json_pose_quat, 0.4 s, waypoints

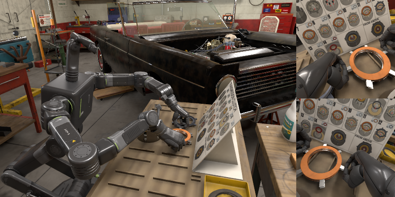R 608 -166 25, 7 33 -94, 98 -20 0, 0, tips 17 42 106, 19 52 107, 7 44 68, -10 41 61, -21 40 55. L 637 -6 24, -6 -33 -94, -98 18 0, 0, tips 17 -42 106, 19 -50 107, 7 -43 69, -10 -41 62, -21 -40 56. Base. Camera 588 -1014 642, -11 91 -40, 99 11 -3
{"right": {"position": [0.608, -0.166, 0.025], "rotation": [0.108, -0.762, -0.625, -0.132], "gripper": 0.000, "thumb": [0.017, 0.042, 0.106], "index": [0.019, 0.052, 0.107], "middle": [0.007, 0.044, 0.068], "ring": [-0.010, 0.041, 0.061], "little": [-0.021, 0.040, 0.055]}, "left": {"position": [0.637, -0.006, 0.024], "rotation": [0.130, 0.629, -0.759, 0.111], "gripper": 0.000, "thumb": [0.017, -0.042, 0.106], "index": [0.019, -0.050, 0.107], "middle": [0.007, -0.043, 0.069], "ring": [-0.010, -0.041, 0.062], "little": [-0.021, -0.040, 0.056]}, "base": [0.000, 0.000, 0.000]}

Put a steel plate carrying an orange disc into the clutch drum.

{"right": {"position": [0.609, -0.163, 0.026], "rotation": [0.109, -0.760, -0.626, -0.133], "thumb": [0.018, 0.042, 0.105], "middle": [0.006, 0.044, 0.069], "ring": [-0.010, 0.040, 0.061], "little": [-0.021, 0.040, 0.056]}, "left": {"position": [0.637, -0.010, 0.025], "rotation": [0.131, 0.625, -0.762, 0.110], "thumb": [0.017, -0.043, 0.105], "index": [0.020, -0.049, 0.106], "middle": [0.007, -0.043, 0.068], "ring": [-0.010, -0.041, 0.061], "little": [-0.021, -0.041, 0.055]}}
